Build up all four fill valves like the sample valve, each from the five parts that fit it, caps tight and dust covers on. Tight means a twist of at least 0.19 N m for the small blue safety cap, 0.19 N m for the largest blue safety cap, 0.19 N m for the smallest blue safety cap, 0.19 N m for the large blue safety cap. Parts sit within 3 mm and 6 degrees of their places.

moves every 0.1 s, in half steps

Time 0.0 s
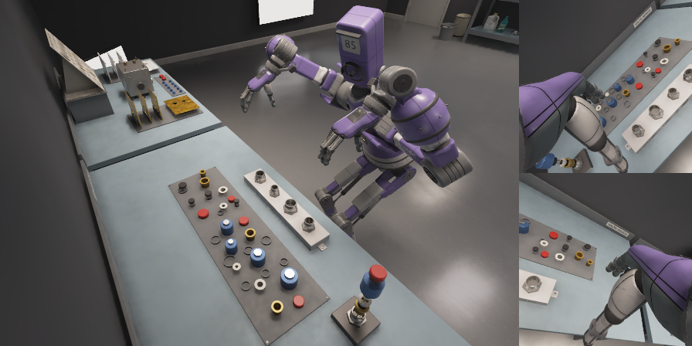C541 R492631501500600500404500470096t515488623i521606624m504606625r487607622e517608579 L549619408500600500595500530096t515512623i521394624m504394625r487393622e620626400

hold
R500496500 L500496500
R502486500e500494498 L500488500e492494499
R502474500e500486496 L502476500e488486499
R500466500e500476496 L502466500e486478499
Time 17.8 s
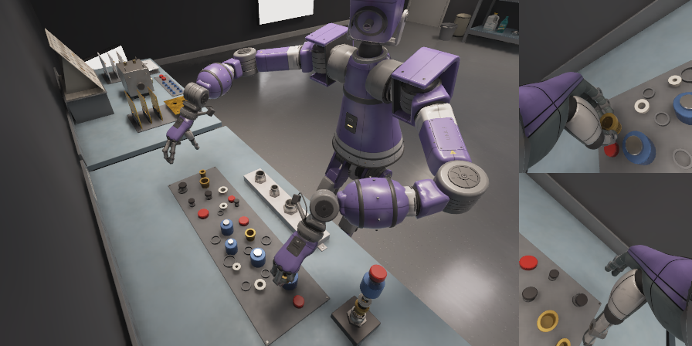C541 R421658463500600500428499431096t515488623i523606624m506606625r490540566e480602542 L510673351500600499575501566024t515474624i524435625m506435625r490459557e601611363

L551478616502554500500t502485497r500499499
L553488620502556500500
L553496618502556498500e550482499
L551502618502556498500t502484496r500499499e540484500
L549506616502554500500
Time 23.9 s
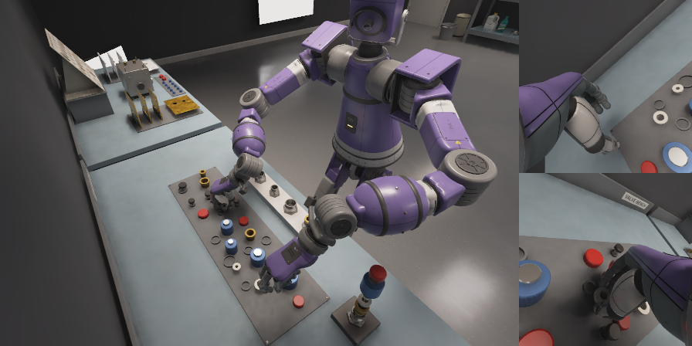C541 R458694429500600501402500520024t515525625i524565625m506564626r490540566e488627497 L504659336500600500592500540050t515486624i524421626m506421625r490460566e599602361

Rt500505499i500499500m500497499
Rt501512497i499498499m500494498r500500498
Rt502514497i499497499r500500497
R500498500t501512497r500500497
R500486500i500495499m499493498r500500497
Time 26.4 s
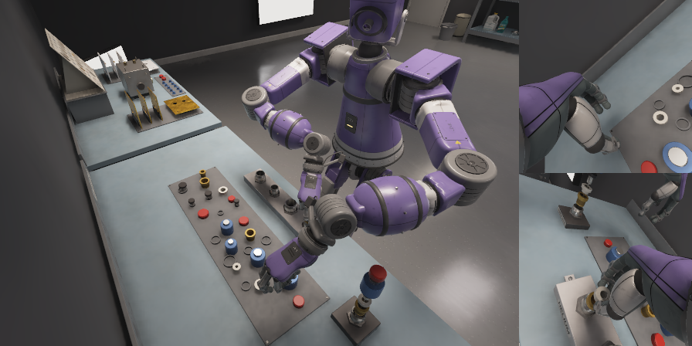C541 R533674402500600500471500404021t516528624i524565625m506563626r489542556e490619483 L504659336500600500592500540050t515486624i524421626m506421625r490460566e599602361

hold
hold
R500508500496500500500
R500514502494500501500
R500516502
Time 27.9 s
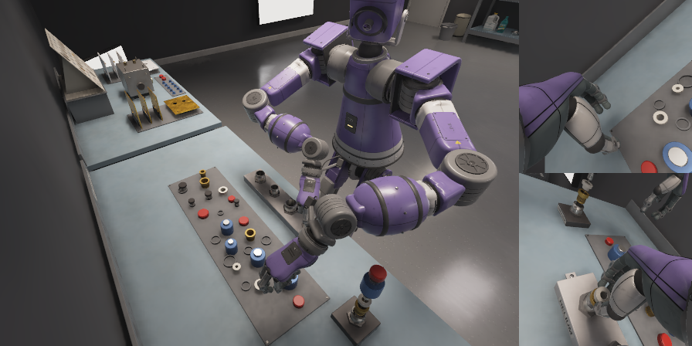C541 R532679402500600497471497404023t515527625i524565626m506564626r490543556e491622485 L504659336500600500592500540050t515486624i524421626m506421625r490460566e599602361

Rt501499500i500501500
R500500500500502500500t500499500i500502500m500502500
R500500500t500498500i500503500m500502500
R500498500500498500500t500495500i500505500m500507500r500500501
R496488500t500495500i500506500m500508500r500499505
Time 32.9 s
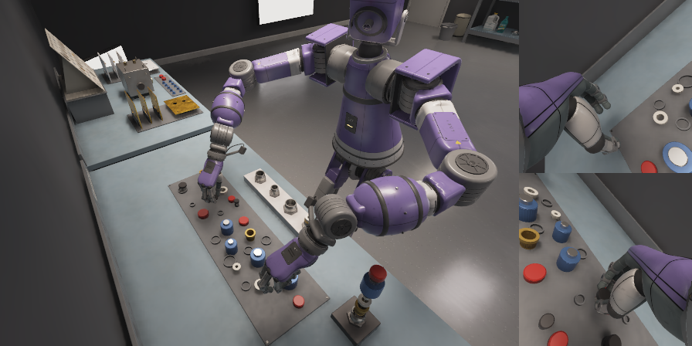C541 R454679426500600500454500411016t515531624i524562626m507564625r489542556e477607518 L504659336500600500592500540050t515486624i524421626m506421625r490460566e599602361

R609476466500492498500
R611478466500492498500e500498480
R609480466500492500500e501498470
R613480464500492500500
R611482464502492498500
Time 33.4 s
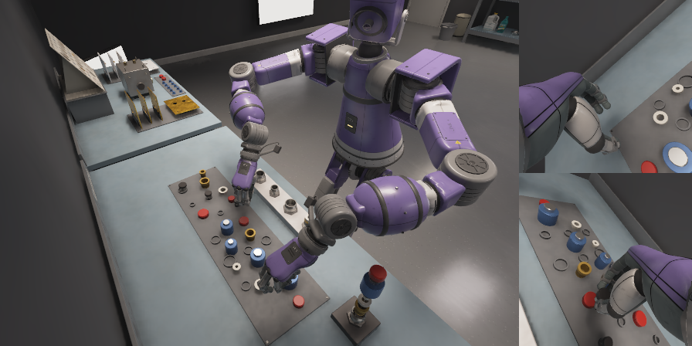C541 R485673417500600500460500408016t515531624i524562626m507563625r489542556e478607513 L504659336500600500592500540050t515486624i524421626m506421625r490460566e599602361

R609482466502492498500
R609484466500492500500e511508443
R609486466500492500500e516508436
R609488466500492500500e522508430
R613488464500492500500
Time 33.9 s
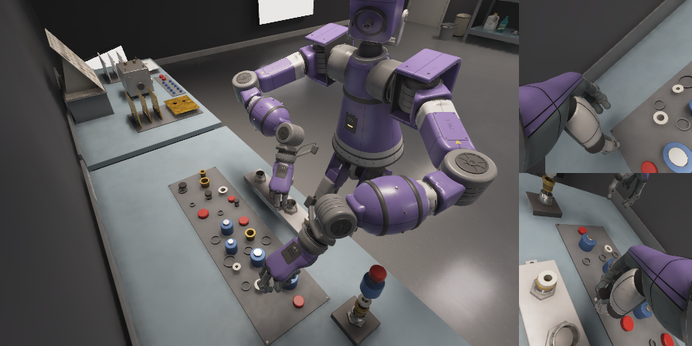C541 R514669407500600500467500406016t515531624i524562626m507563625r489542556e481610497 L504658336500600500592500540050t515486624i524421626m506421625r490460566e599602361

R605494466500492500500
R592496472500494498500
R564502480500496498500
R539508488500496500500
R516506495
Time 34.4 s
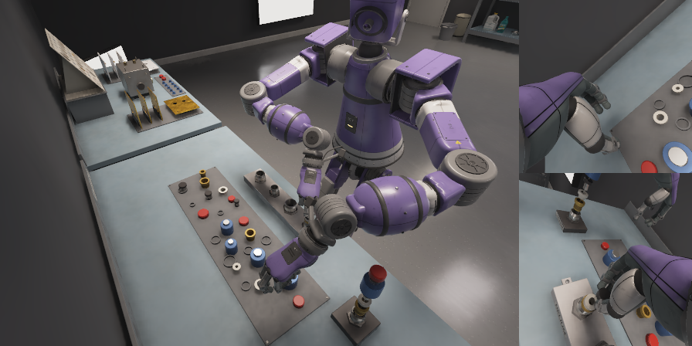C541 R532669402501600500471500404016t515531624i524562626m507563625r489542556e489614482 L504659336500600500592500540050t515486624i524421626m506421625r490460566e599602361

R504502500
hold
R500500500
hold
R502508500
R502514502e502502498
R502518502
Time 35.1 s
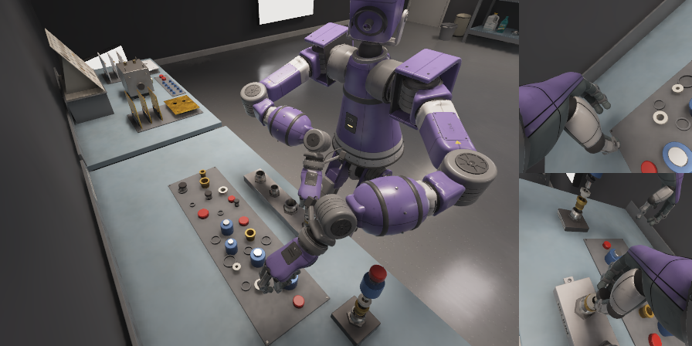C541 R533672402500600500471500404016t515531624i524562626m507563625r489542556e489615482 L504659336500600500592500540050t515486624i524421626m506421625r490460566e599602361

R500516500
R500516502
R500516502
R500516500
R500514498t501514496i499491497r500501499
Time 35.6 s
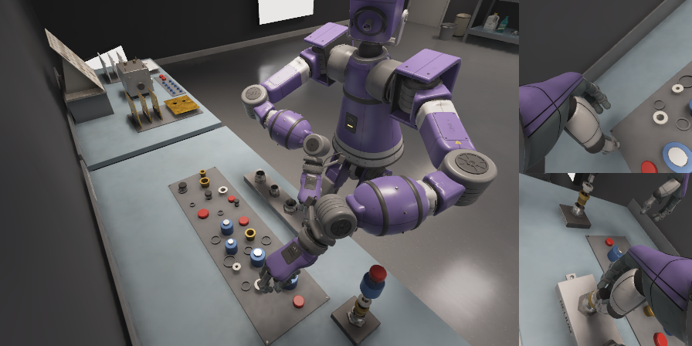C541 R533676402501600500472500404016t515531624i524562626m507563625r489542556e490617482 L504659336500600500592500540050t515486624i524421626m506421625r490460566e599602361

R500508500
hold
hold
hold
R500502500500502500500t501507498i499496499m500497499 L497500506t500504500i500496499m500496500
Rt501500500i500500501m500499500 L493500513
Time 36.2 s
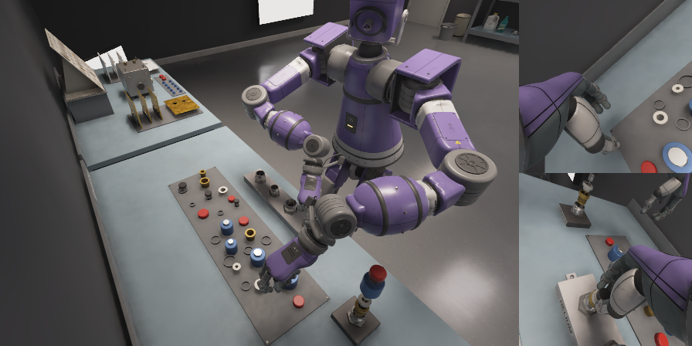C541 R533677402500600500471500404017t515531624i524561626m507563625r489543555e490618482 L504659336500600500592500540052t515486624i524420626m506420625r490460566e599602361

R500502500500504500500t500499500i500501500m500501500 L490502517500502500500t500503500i500497500
Rt500499500i500502500m500502500 L488502521
Rt500499499i500502499m500503500 L481506530500504498500
R500500500502498500500t500498500i500503500m500504501 L476510540500506498500
R498488500t500493500i500509500m500511501r500498504 L472512547500506500500
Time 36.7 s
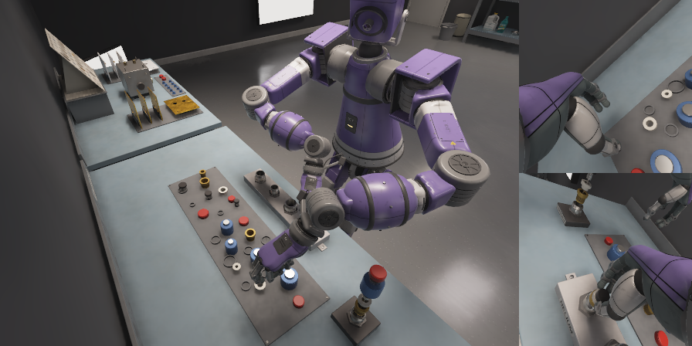C541 R533677402500600500470500405021t515528624i524564626m507565624r489543555e490618482 L500660342500600500593500537057t515489624i524417626m506417625r490460566e596603362

R490476505t500488500i500514500m500519501r501497506 L472512547500504500500
R462474520500504500500t500488500i499512499m500513500r501498508e475476530 L468514549500504500500
R429478539500508500500t500493500m500504500e463474558 L467518553500506500500
R406482551500512500500i500503500r500500504e457474578 L465518555500506500500
R399482555500514500500e462474586 L467516555500506500500
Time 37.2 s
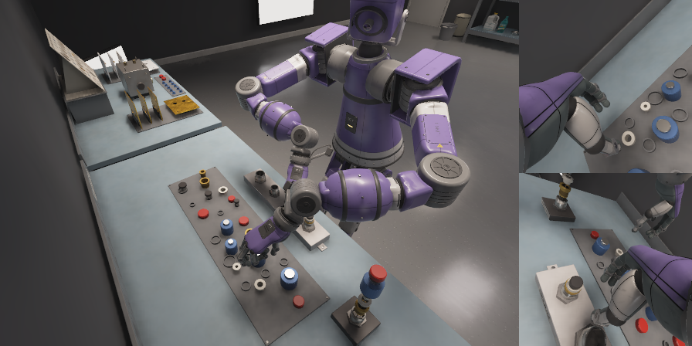C541 R519671409500600500465500406050t515515624i524579625m507580625r490540564e483612493 L491664357500600500595500532057t515489624i524417626m506417625r490460566e589606364

R397482556500514500500e468474589 L469516555500506500500
R395482556500514500500r500500501e474472589 L469516555500506500500
R395486558500514500500e480472586 L467520555500506500500
R397486556500514500500 L467518553500506502500e465508513
R397484556500514500500 L467518553500506500500
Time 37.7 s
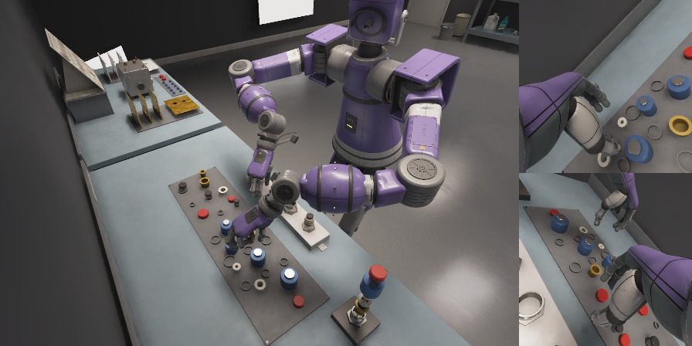C541 R491666424500600500453500412050t515514624i524580626m507580625r490540566e477605517 L482669372500600500596500527057t515489624i524417626m506417625r490460566e579609367

R397484556502514500500 L469518553500506500500
R395486556502514500500 L467518555500506500500
R395486556500514500500 L467518553500506500500
R397486556500514500500e507478552 L469518551500506500500
R397488556500514500500e506478544 L469518551500506500500
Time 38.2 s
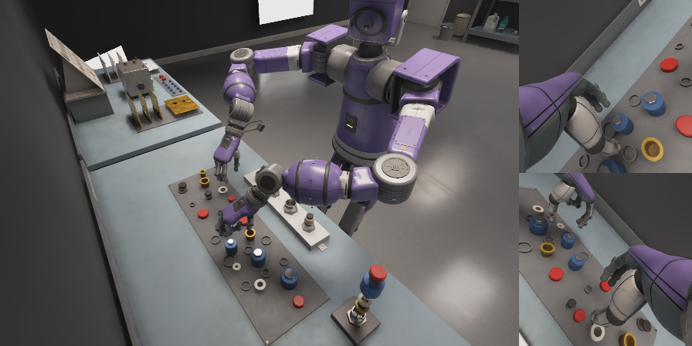C541 R463662440501600500442501418050t515514624i524580626m507580625r490540566e478600534 L473674387501600500598500521057t515489624i524417626m506417625r490460566e569613373

R397488556500514500500e507482535 L470518549500506502500
R397488558500514500500 L472522549500506500500
R393484558500514502500 L472516547
R395492556500514502500 L474520543500504500500
R402492551500514500500 L479514532
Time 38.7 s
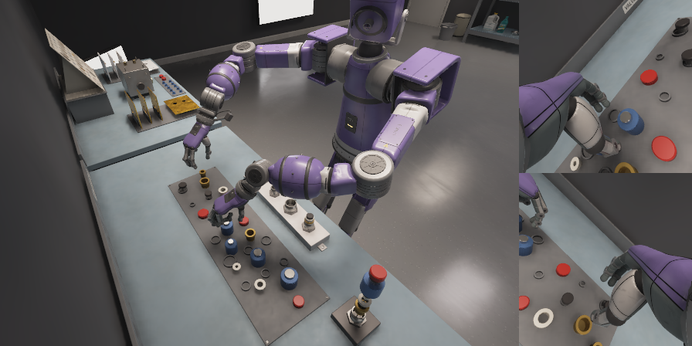C541 R435659455501600500432501426050t515514624i524580626m507580625r490540566e479597541 L466678399500600500599500517057t515489624i524417626m506417625r490460566e560616381

R414492546500512500500 L486510521500504500500
R439496534500508502500 L491508515
R462502522500506502500 L493508513
R481502510 L495506509
L498502502
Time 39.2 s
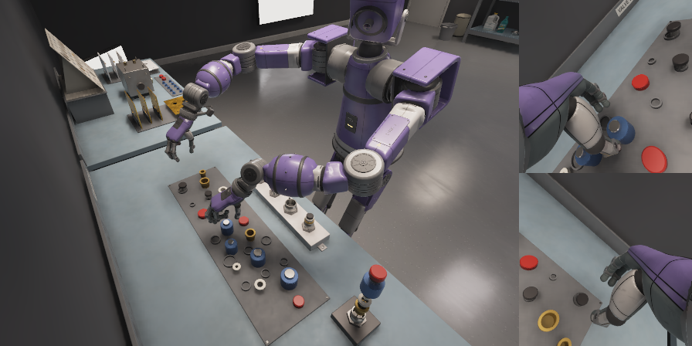C541 R420659463501600500427500432050t515514624i524580626m507580625r490540566e479597541 L463681404501600500599499515057t515489624i524417626m506417625r490460566e557618384

hold
hold
L500530500t500494500i500505500m500505500e498508504
Re498492498 L500556500e497522512
L500554500i500505500m500505500e497524514
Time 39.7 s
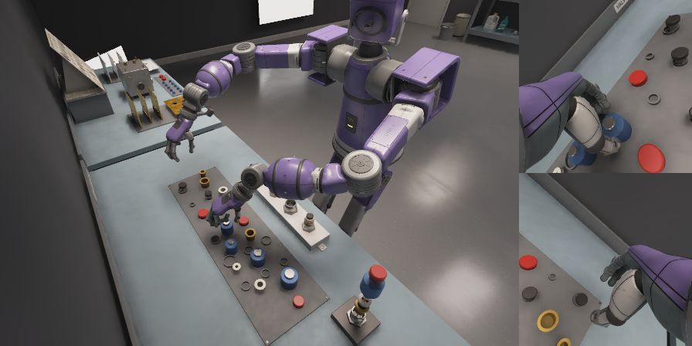C541 R420659463500600500427500431050t515514624i524580626m507580625r490540566e479597541 L463687404501600500599499515049t515485624i524421626m506421625r490460566e557620385

L498528500t500496500i500505500m500505500e499512510
L500512500t500496500i500505500m500505500
Li500506500m500505500
Lt500496500i500506500m500505500
Lt500501500i500501500m500505500
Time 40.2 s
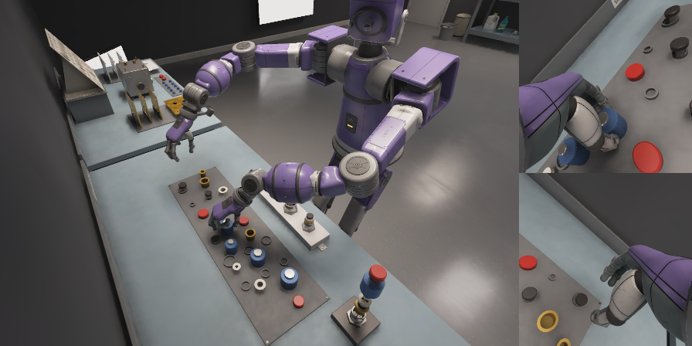C541 R420658463500600500427500432050t515514624i524580626m507580625r490540566e479596541 L463691404500600500599500515038t515481625i524428626m506428626r490460566e557622387

Lt500495499i500504499m500502499
Lt501481496i499509498m500507497r500500498
Lt503468491i498515496m499512495r500500497
L500498500t503466489i498517495m499515494r500500497
L500486500t503466489i498519495m499516494r500500497
L504470500r500500497
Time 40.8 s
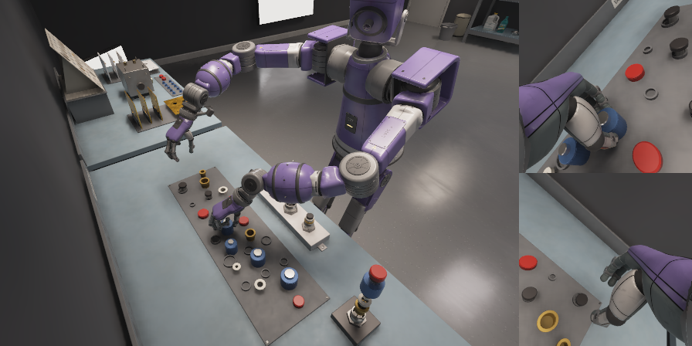C541 R420659463500600500427500432050t515514624i524580626m507580625r490540566e479596541 L463690404500600500599500515034t515479624i524429625m506430625r490460562e557621386

L528454499r500500497
L558444499500498500500r500500497
L584444496500496500500
L602450497500496500500m500515495r500499498e581476438
L610460498502496500500e587478444
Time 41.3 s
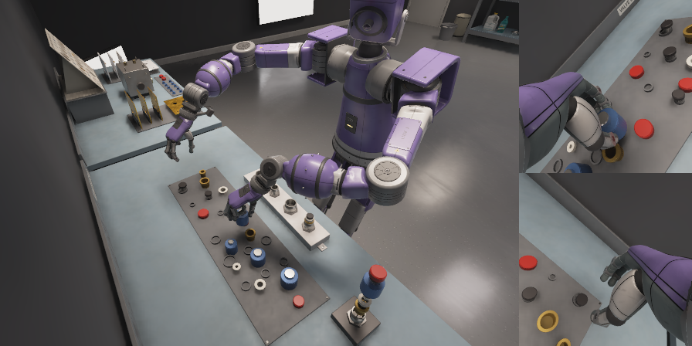C541 R420658463500600500427500431050t515514624i524580626m507580625r490540566e479596541 L480676403499600499598501517034t514479624i524430625m506430625r490459558e571616373

L612466498502496498500e588480454
L616470497t504466489r500499499
L618472497500496498500
L620476497
L616480497502496498500r499499499
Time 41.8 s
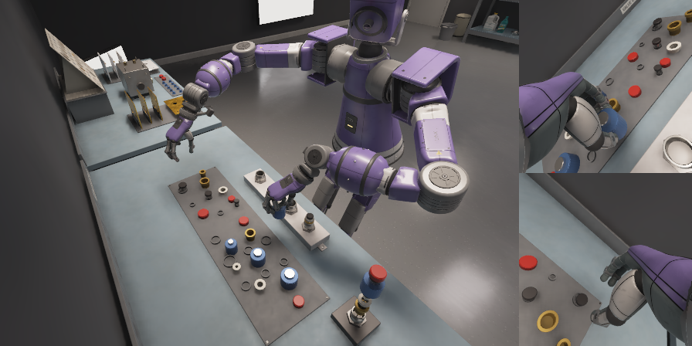C541 R420659463500600500427500431050t515514624i524580626m507580625r490540566e479596541 L510668402499600499598501521034t514479624i524430625m506430625r490458557e596612363

L608486498
L596494499500498498500
L570504498500498498500
L542510498e534488501
L516508501
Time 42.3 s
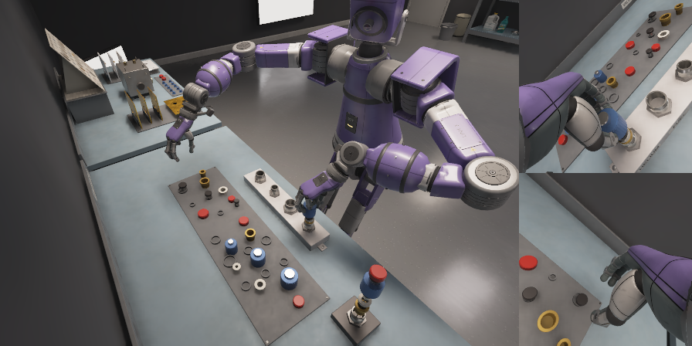C541 R420658463500600500427500432050t515514624i524580626m507580625r490540566e479596541 L532667402499600500597501523034t514479624i524430625m506430625r489457556e616607362

hold
R500498500 L500500500
hold
L500502500
L500508500
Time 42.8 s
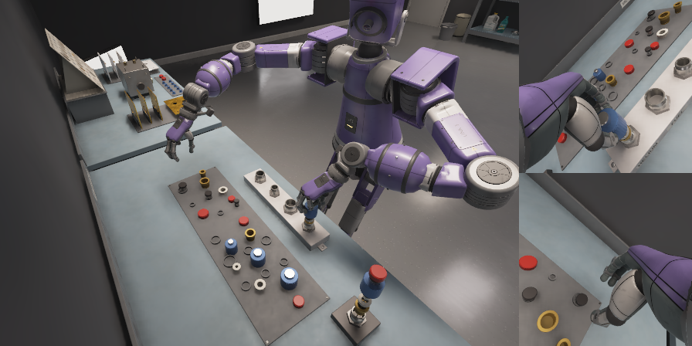C541 R420658463500600500427500432050t515514624i524580626m507580625r490540566e479596541 L532668402500600500597500523034t514479624i524430625m506430625r489457556e617607362

L500516500
L500522500
L500526500
L500528500t505466488
L500528498
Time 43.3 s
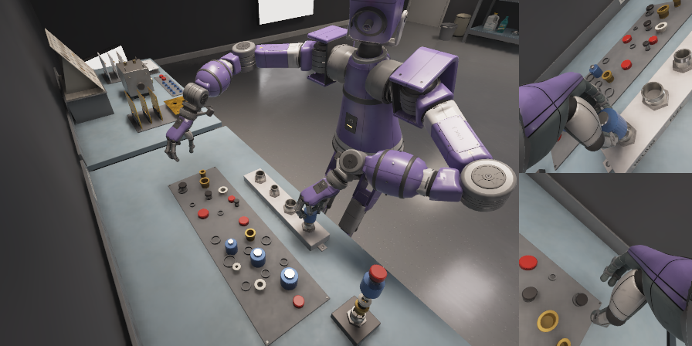C541 R420658463500600500427500432050t515514624i524580626m507580625r490540566e479596541 L532673402500600500597500523034t515479624i524430625m506430625r489457556e616610363

L500524500
L500518500500504500500
L500512500500530500500
L500506502500558498500
L500506502500574498500e507462493
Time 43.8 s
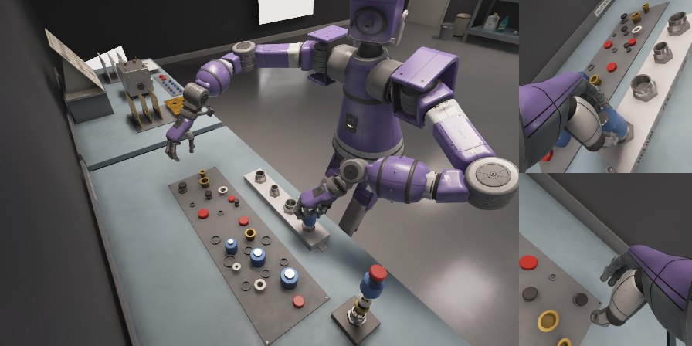C541 R420658463500600500427500432050t515514624i524580626m507580625r490540566e479596541 L532677402501600499600499495034t516479624i524429626m506430625r489457556e618609363

L500506504502578500500e491452489
L502506504502578500500e471442487
L502506502502572500500
R498496500500500500500 L502506500500564498500e461470494
L502506500500562498500
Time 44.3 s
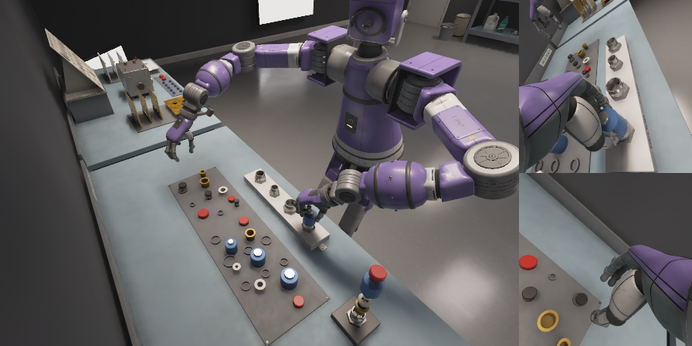C541 R420658463501600500427500432050t515514624i524580626m507580625r490540566e479596541 L532677402500600499576499435034t516479624i524429626m506430625r489457556e612597360

R500500500 L502506500500570498500e456498500
L502506502502584498500
L504506502502596500500
L504506502502606500500e418518507
L504506502500612498500
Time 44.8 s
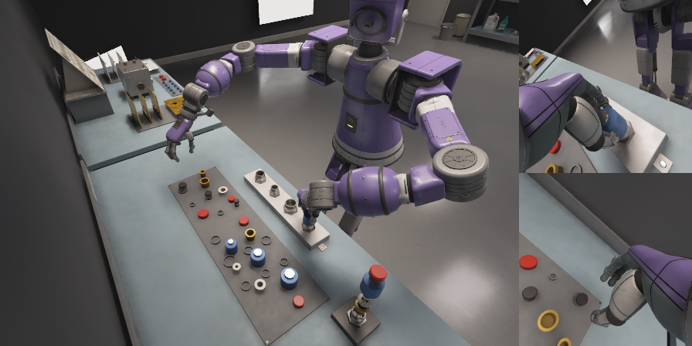C541 R420659463501600500427501431050t515514624i524580626m507580625r490540566e479596541 L532677402499600500503500400034t516479624i524429626m506430625r489457556e597599361

L504506500498614498500e400508521
L504506500500616498500t502467489i497519494
L504506500500616498500e409500532
L504506498498616498500
L504504498498614498500e427492535
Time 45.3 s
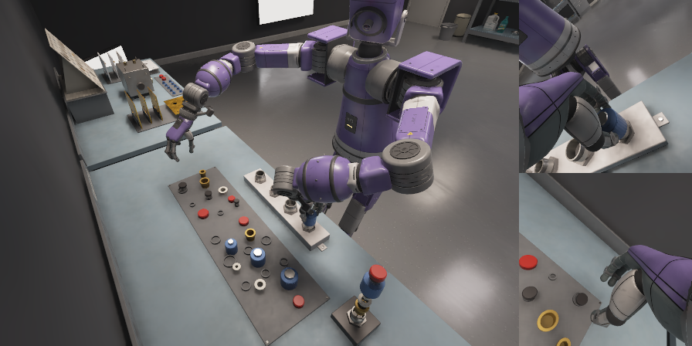C541 R420659463501600500427500431050t515514624i524580626m507580625r490540566e479596541 L533677402499600500414499449034t515479624i523429625m506430625r489457556e573599368

L504504498498616498500
L502506498498616498500e449486531
L502504496500610498500
L502504496500598498500
L502504496498574498500e481486512
